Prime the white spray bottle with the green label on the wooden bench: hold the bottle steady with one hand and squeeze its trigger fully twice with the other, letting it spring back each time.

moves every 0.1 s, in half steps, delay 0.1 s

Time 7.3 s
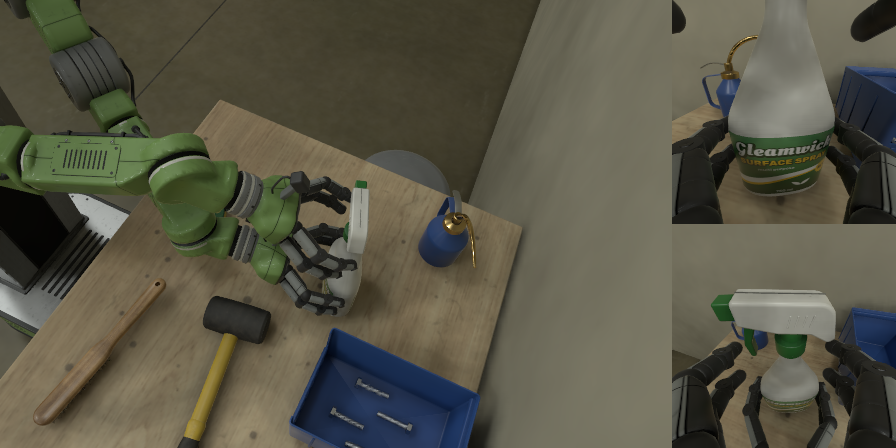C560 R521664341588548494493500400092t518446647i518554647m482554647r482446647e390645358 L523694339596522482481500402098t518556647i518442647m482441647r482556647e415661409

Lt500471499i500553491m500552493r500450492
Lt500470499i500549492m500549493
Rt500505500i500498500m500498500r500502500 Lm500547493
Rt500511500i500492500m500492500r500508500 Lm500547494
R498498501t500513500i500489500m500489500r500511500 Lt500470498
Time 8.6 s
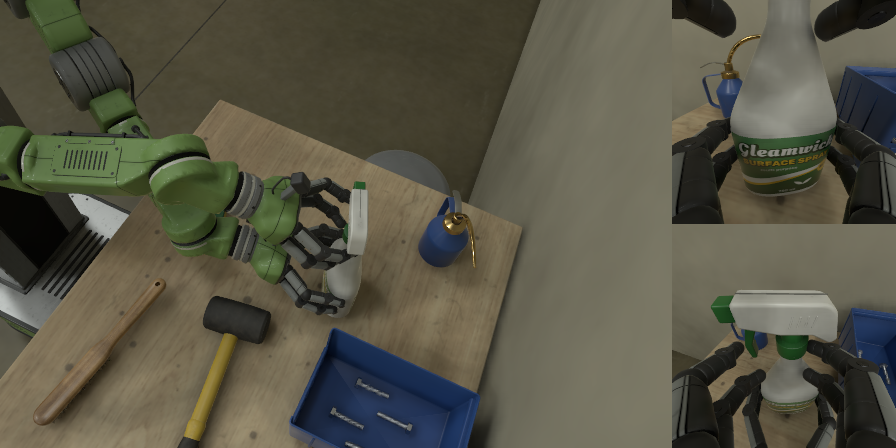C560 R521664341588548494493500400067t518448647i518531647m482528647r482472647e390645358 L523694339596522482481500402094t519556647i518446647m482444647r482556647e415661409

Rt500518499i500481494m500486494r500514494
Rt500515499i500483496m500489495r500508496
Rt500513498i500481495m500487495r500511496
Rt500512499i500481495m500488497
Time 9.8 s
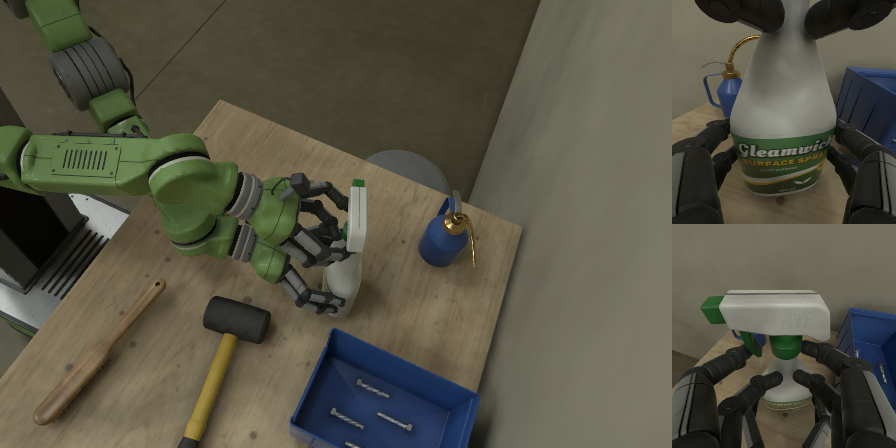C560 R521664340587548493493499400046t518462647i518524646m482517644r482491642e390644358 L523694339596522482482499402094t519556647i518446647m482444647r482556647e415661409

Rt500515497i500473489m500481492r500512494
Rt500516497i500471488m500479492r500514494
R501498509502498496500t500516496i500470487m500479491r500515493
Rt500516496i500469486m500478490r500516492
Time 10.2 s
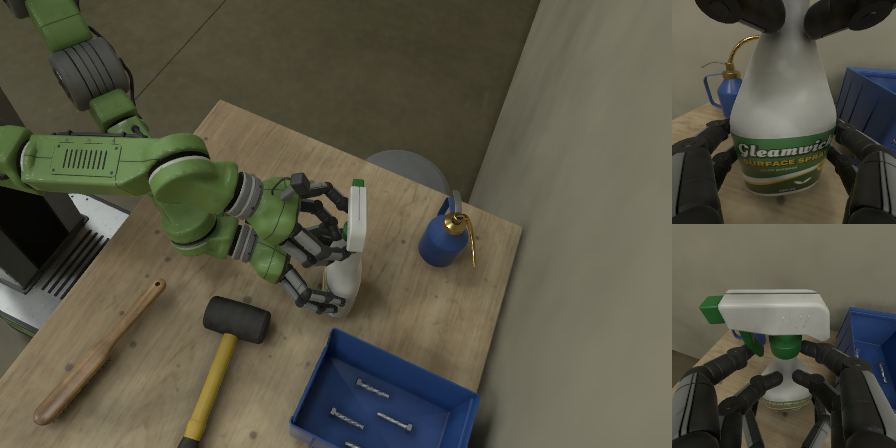C560 R521664340587549493493499400044t518464646i518524646m482517644r482491641e390644358 L523694339596522482482499402094t519556647i518446647m482444647r482556647e415661409

Rt500517496m500476489r500515493
Rt500518495i500469485m500475488r500516492
Rt501518495i500468485m500475488r500518491
Rt501517495i500470486m500476488r500517491
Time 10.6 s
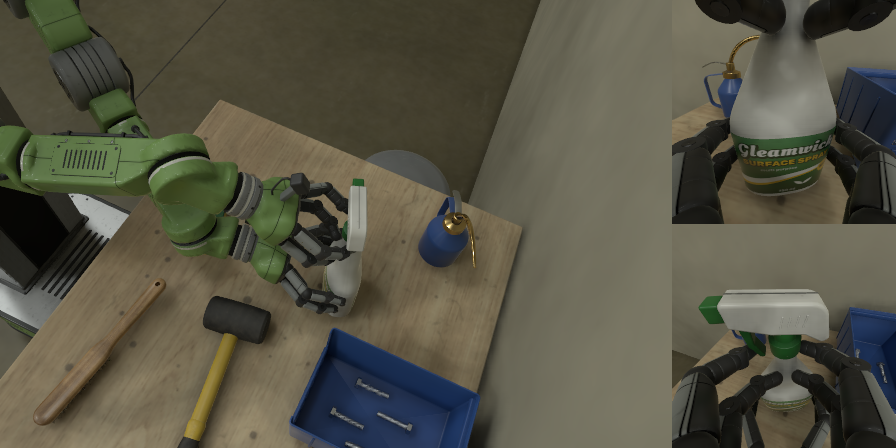C560 R521664340587548493493499400041t518466646i518523646m482516644r482491641e390644358 L523694339596522482482499402094t519556647i518446647m482444647r482556647e415661409

Rt500508499i500485496m500489496r500508497
Rt500502500i500502500m500503501r500489505
Rt500501500i500503500m500504501r500488505
Rt500501500i500502500m500504501r500489504
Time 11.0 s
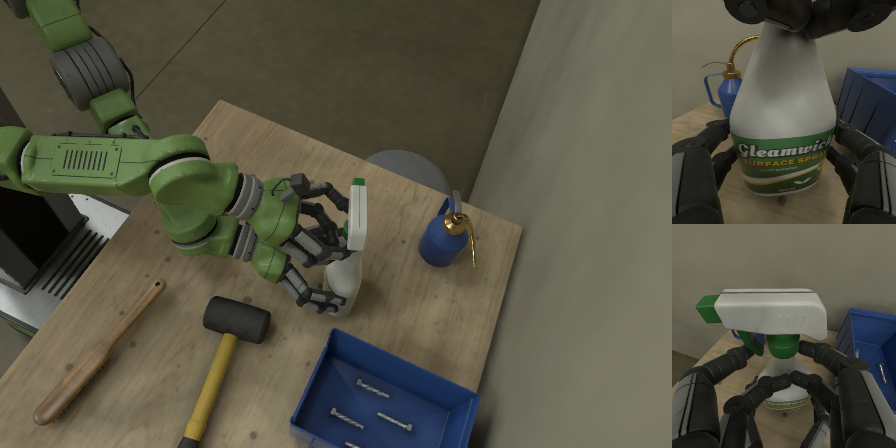C560 R521664341588548494493499400049t518460647i518526647m482517643r482496639e390645358 L523694339596522482482499402094t519556647i518446647m482444647r482556647e416661409

Rt500503500i500499500m500501501
Rt500502499i500499499m500502500r500494501
Rt500496500i500509499m500517502r500481504
Rt500490500i500517499m500528502r500470505
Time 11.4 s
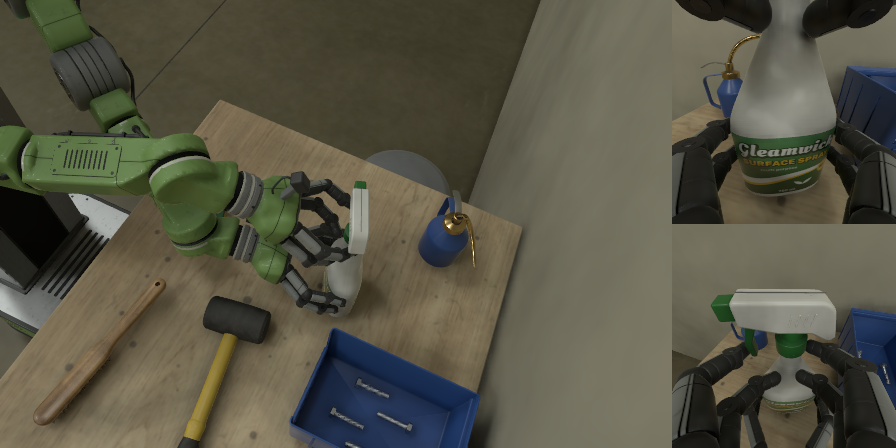C560 R521664341588548494493500400058t518457647i518531647m482521644r482488642e390645358 L523694339596522482482500402094t519556647i518446647m482444647r482556647e416660409

Rt500482499i500524498m500532501r500467504
Rt500488499i500516499m500519500r500475501
Rt500496500i500507500m500507500r500486500
Rt500504501i500500501
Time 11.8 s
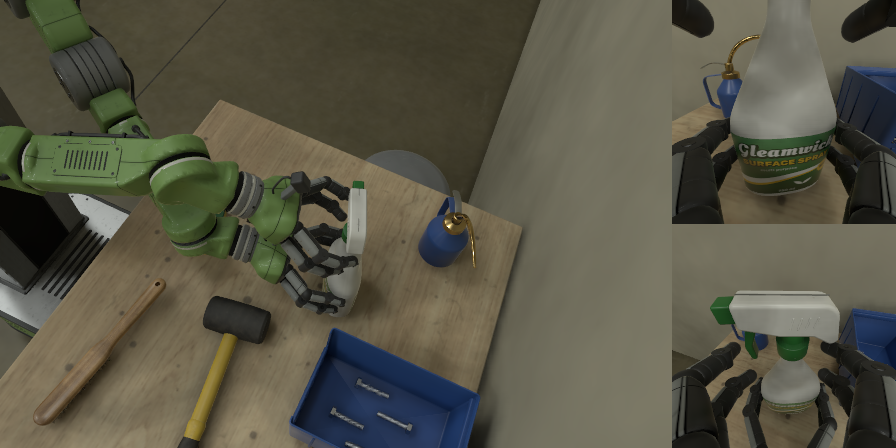C560 R521664341588547495494500400093t518442646i518551646m482551646r482455647e390645358 L523694339596522482481501402094t519556647i518446647m482444647r482556647e415661409

Rt500505501
Rt500505500
Rr500499500
hold
hold
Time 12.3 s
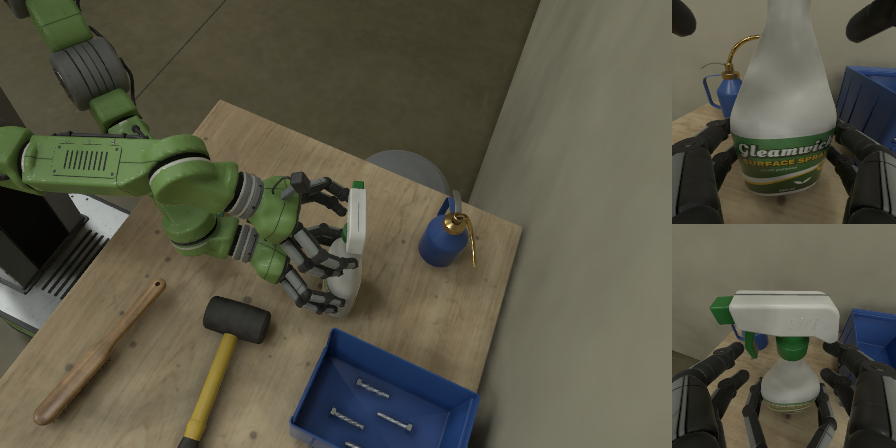C560 R521664341588547495494500400087t518449647i518551647m482551646r482449647e390645358 L523694339596522482481501402094t519556647i518446647m482444647r482556647e415661409

hold
hold
R496498501
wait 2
Ri500499500m500498500r500501500
Rt500506500i500494500m500493500r500506500
Rt500512500i500488500m500488500r500512500
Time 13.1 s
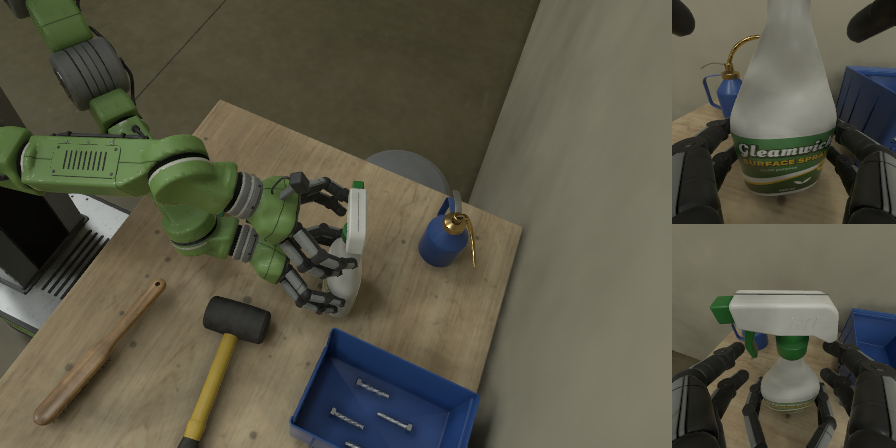C560 R521664341588547495494500400085t518450647i518550647m482549646r482450647e389645358 L523694339596522482481501402094t519556647i518446647m482444647r482556647e415661409

Ri500488500m500488500r500512500
Rt500508500i500488500m500488500r500512500
Rt500493500i500488500m500488500r500512500
Ri500488500m500488500r500512500
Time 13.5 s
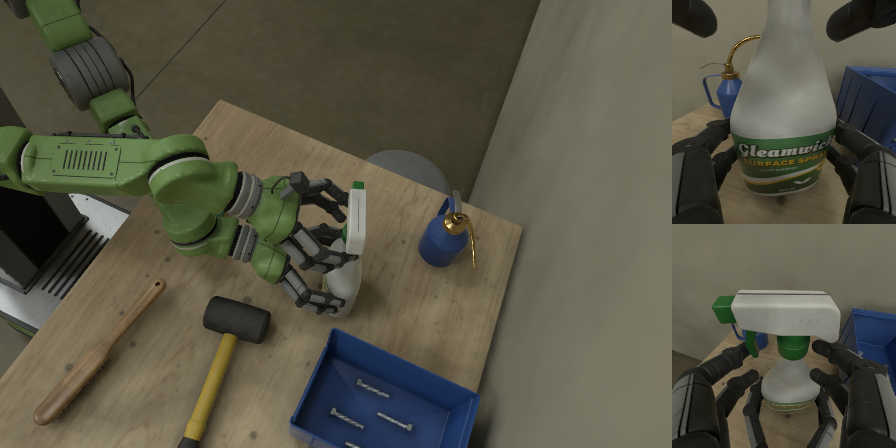C560 R521664341588547495494500400062t518458647i518536647m482535646r482465647e389645358 L523694339596522482481501402094t519556647i518446647m482444647r482556647e415661409

Ri500488500m500488500r500512500
Ri500499500m500488500r500512500
Rt500506500i500494499m500496499r500505499
Rt500517499i500480494m500485495r500515494
